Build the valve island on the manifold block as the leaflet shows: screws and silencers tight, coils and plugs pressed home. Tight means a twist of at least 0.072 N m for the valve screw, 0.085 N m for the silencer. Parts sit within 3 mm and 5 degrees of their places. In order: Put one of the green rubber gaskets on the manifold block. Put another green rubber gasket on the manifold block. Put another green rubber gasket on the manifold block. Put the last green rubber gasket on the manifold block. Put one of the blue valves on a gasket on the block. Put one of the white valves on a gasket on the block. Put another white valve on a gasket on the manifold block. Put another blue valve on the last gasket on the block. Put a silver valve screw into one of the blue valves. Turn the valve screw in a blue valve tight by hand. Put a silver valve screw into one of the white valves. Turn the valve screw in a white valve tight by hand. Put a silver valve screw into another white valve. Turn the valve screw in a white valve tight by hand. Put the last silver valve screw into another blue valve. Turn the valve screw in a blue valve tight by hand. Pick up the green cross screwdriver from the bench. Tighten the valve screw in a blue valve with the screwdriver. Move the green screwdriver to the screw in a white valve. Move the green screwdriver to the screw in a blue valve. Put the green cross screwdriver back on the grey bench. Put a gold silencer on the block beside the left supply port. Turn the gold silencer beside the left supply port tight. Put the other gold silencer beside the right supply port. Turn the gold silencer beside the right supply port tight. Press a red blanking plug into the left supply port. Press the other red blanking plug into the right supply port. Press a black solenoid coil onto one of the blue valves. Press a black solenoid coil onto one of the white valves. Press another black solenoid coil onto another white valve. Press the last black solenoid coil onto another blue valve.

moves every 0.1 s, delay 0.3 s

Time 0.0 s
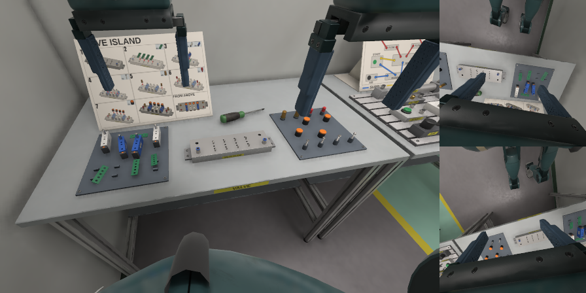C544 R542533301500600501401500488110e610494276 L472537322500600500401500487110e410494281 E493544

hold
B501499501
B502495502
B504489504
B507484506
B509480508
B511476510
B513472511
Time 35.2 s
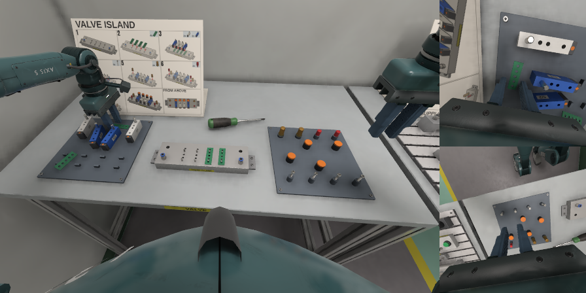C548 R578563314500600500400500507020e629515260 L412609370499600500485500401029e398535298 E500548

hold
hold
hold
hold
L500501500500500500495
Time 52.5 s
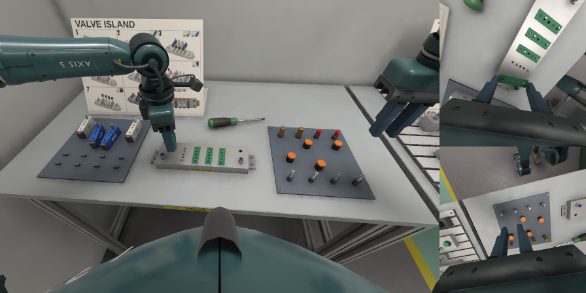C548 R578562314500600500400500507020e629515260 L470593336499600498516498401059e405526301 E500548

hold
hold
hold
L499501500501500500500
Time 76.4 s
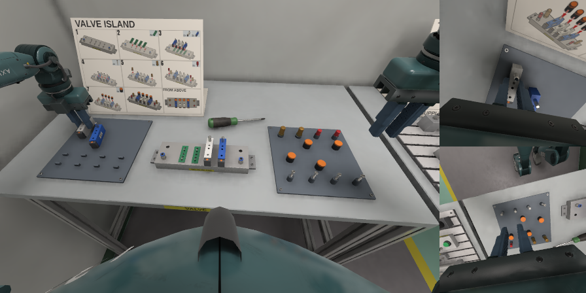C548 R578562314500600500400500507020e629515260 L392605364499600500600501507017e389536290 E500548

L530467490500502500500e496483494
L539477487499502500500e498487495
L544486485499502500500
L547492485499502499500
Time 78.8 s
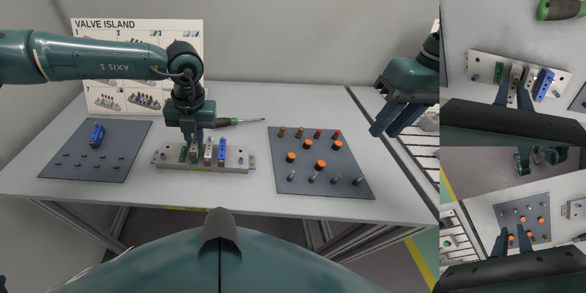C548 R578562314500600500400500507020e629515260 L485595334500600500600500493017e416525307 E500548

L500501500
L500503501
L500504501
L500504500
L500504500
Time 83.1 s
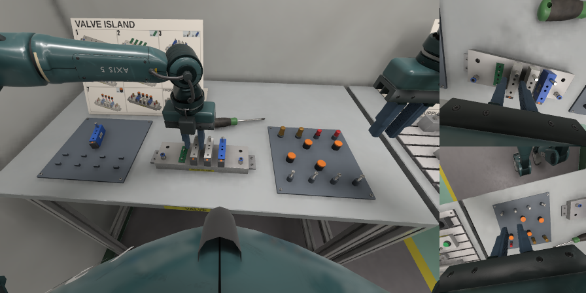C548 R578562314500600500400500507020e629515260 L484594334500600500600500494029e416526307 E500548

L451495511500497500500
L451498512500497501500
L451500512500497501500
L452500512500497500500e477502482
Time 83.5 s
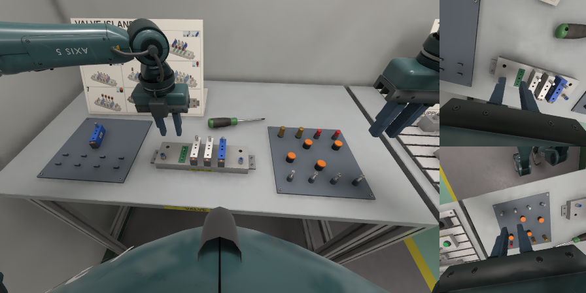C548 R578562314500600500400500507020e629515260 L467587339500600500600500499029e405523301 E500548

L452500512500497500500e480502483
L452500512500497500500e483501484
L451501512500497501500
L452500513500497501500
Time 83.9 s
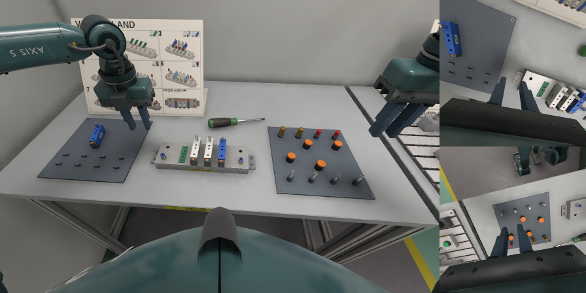C548 R578563314500600500400500507020e629516260 L446587344500600500600500504029e393525292 E500548

L452502512500497500500
L453506511500497500500
L457512511500497500500
L464517510501496501500
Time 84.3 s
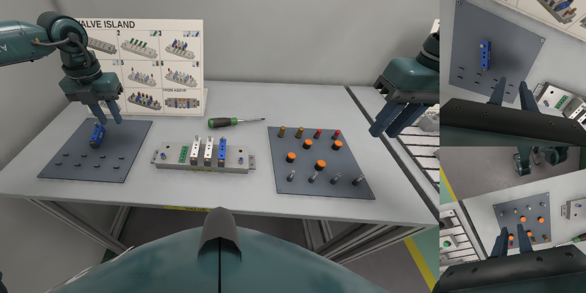C548 R578562314500600500400500507020e629515260 L425586349499600499600501508029e386526286 E500548

L477518506501497501500
L489515503500498500500
L497509501
hold
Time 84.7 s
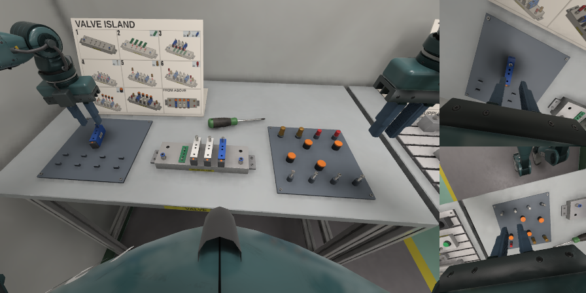C548 R578562314500600500400500507020e629515260 L407592353499600500599501514029e383529283 E500548

hold
hold
L500508500
L500517500
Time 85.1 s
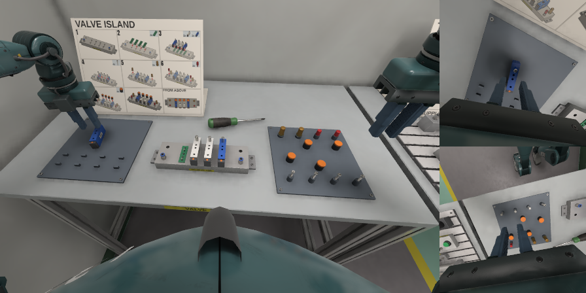C548 R578562314500600500400500507020e629515260 L406596354499600499599501515029e383531283 E500548

L500520500
L500517500
L500512500
L500508500
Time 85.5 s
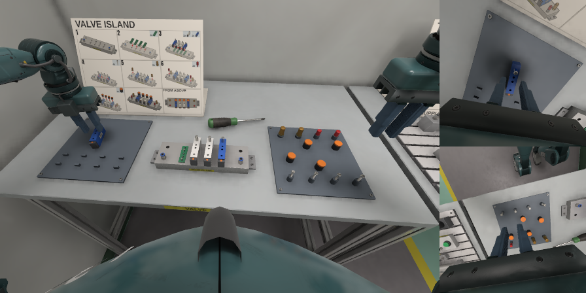C548 R578562314500600500400500507020e629515260 L406600354499600499599501515029e383532283 E500548

L500504500
hold
L500500500
L500500500500499500481
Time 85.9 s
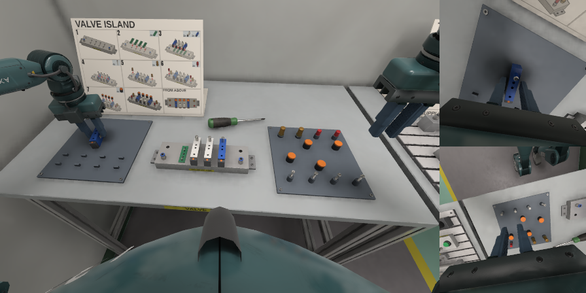C548 R578562314500600500400500507020e629515260 L406605354499600499599501515029e383534284 E500548

hold
hold
hold
hold
hold
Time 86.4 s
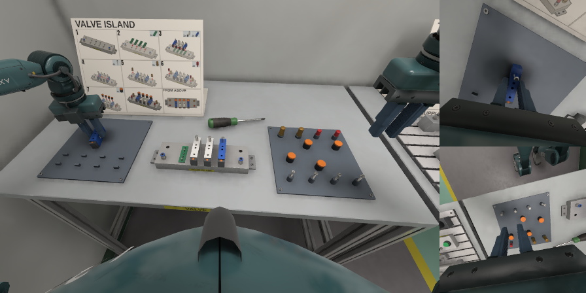C548 R578562314500600500400500507020e629515260 L406605354499600499599501515018e383534284 E500548

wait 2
L501490500500501500500
L503479499500502500500
L514471496500503500500e500485498
L527470492500504500500
L539477489500505500500
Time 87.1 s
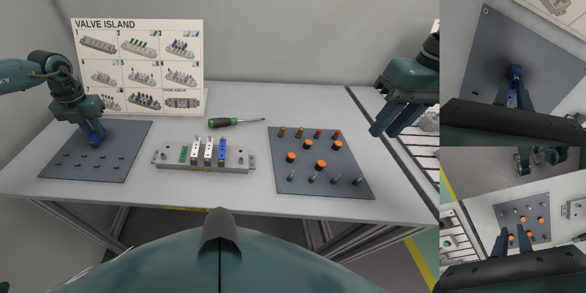C548 R578562314500600500400500507020e629515260 L406604354499600499599501515017e383534283 E500548

L546487487500504500500
L549494487500504500500
L550498487499504500500
L550500487499504500500
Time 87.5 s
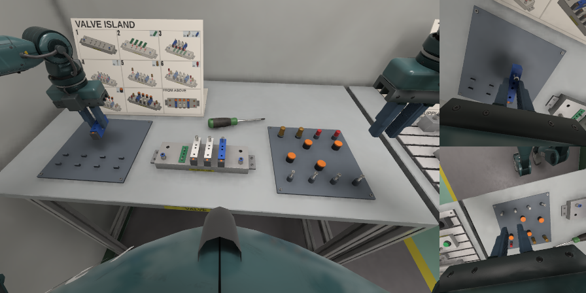C548 R578563314500600500400500507020e629515260 L416592351499600500600501509017e384529283 E500548

L549500486500503499500e517495516
L550500486500503499500e520493517
L550500487500504500500
L549501487500504500500
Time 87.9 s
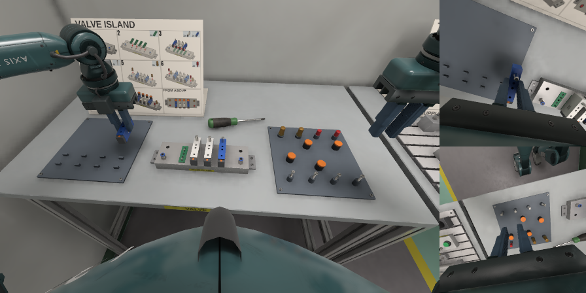C548 R578563314500600500400500507020e629515260 L438591345499600500600501503017e389527289 E500548

L548502487500503500500
L543504488500503499500
L536506490500503499500
L522509494500503500500
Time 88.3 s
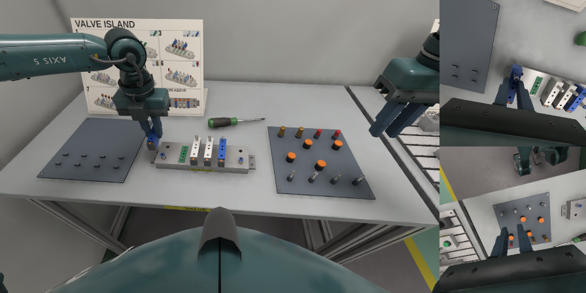C548 R578562314500600500400500507020e629515260 L460591339499600500600501498017e399525297 E500548

L509511498500502500500
L502508500
hold
hold
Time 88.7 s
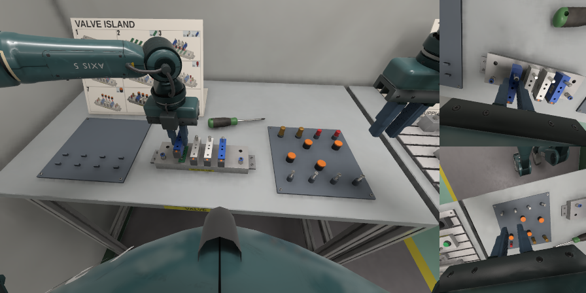C548 R578562314500600500400500507020e629515260 L475593335499600500600501493017e408525303 E500548

hold
L499502500
L499504501
L500505501
L500504500
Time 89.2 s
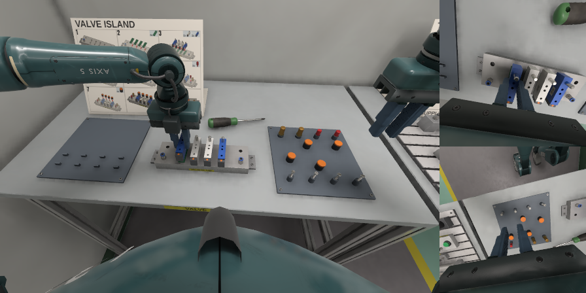C548 R578562314500600500400500507020e629515260 L476596335499600500600501493017e409527304 E500548

L500504500
L500505500
L500506500
L500506501
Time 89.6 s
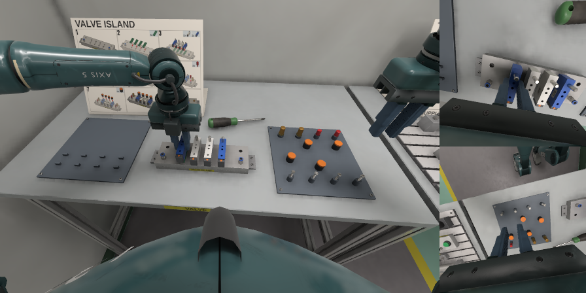C548 R578562314500600500400500507020e629515260 L476598335499600500600500493017e409527304 E500548

L500502501
hold
hold
L500500500
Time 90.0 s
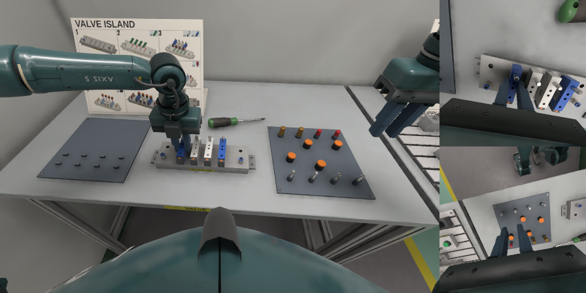C548 R578562314500600500400500507020e629515260 L476600335499600500600501493017e409528304 E500548

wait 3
R491498501500499500500 L500500500500500500510
R480496502500498500500 L500500500500500500507
R468497504500497500500
R459499505500497500500
R454502505500496500500e475478529
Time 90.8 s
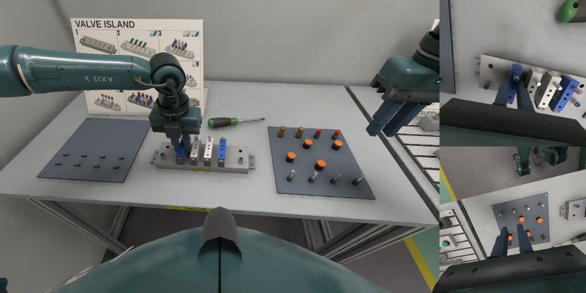C548 R575562314500600500400500506020e628515261 L476600335499600500600501493022e409529304 E500548

R455507505500495500500e473481529 L500499500
R465522504500495501500e479492525 L500490500
R476537503500495501500 L500479501500502500500
R486545501500495501500 L498468500500516500500
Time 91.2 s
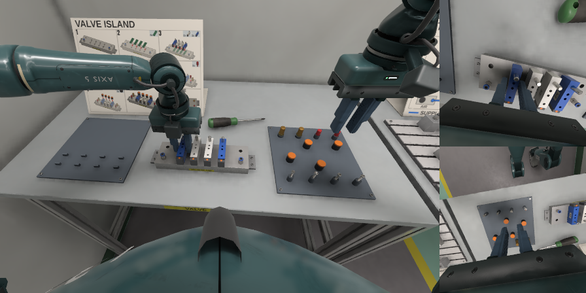C548 R558562316501600500400501500020e620506272 L476600335499600500600501493024e409528304 E500548

R492547501500496501500 L496461499500532500500
R496545500e496514513 L491461498500540500500
R498541500500498500500 L486464498500543500500
R499531500500498500500 L479470498500544500500
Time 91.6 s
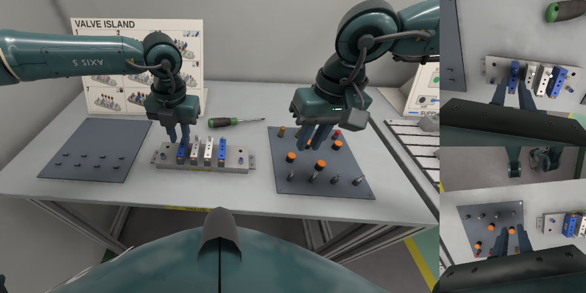C548 R548578317500600500400500493020e612507282 L475589335500600500597500476024e408525303 E500548

R500520500 L474476497500544500500
R500509500 L468482496500544500500
R500502500 L463488496500543501500e474501480
L457494496500543501500e472502476
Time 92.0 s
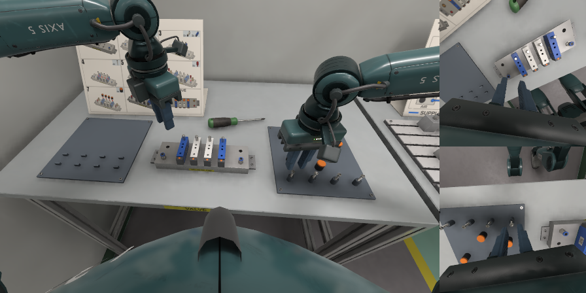C548 R547594317500600499401500490020e610513288 L468574334500600500563500422024e403520299 E500548

L453498495500544500500
R500500500 L450499495500545500500
L450500494499544501500
L451500494500544501500
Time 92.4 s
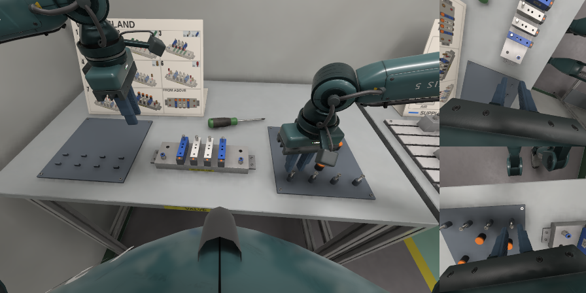C548 R547595318500600500400500490020e610514288 L451569332500600501502501400024e391521290 E500548

L449501495500543501500
L448501495500539501500
L449501495500535500500
L451502494500535500500
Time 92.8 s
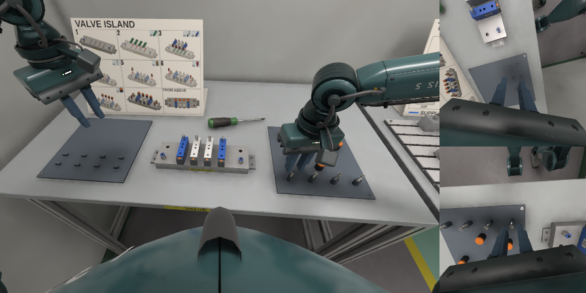C548 R547595318500600500401500490020e610514288 L429569330500600501440501420024e379526276 E500548

L455504495500538501500
L467506497500540501500e494503484
L479507498500538501500e497500491
L490505499500524501500
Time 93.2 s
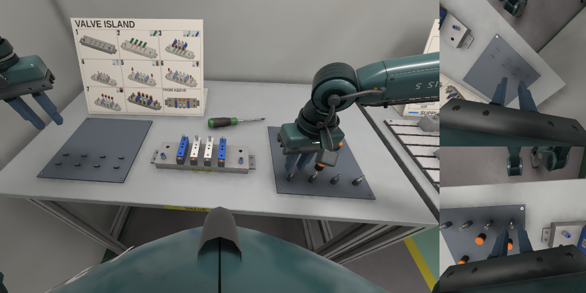C548 R547595318500600500400500490020e610514288 L407570327501600500407501464024e372531263 E500548

hold
hold
hold
hold
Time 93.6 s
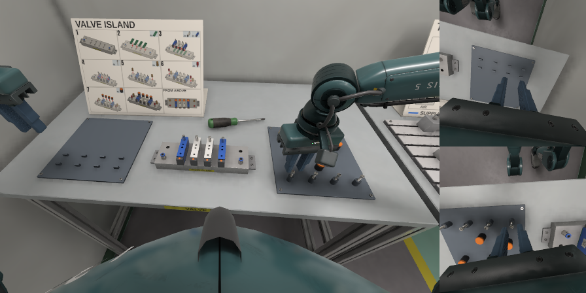C548 R547595318500600500400500490020e610514289 L398573326500600500400500507024e370532258 E500548

R501504499501500500500
R502508498
R502508498
R501507499
R500504500
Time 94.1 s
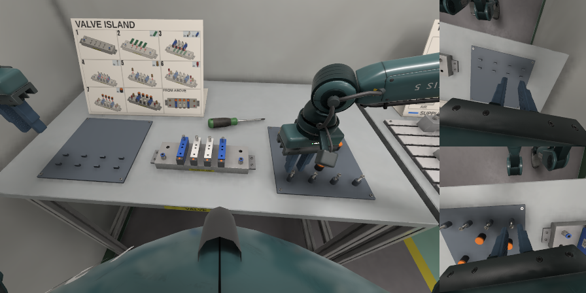C548 R547596317500600500401500490020e611514288 L399573326500600500400500507024e370532258 E500548

hold
hold
R500500500500500500480
hold
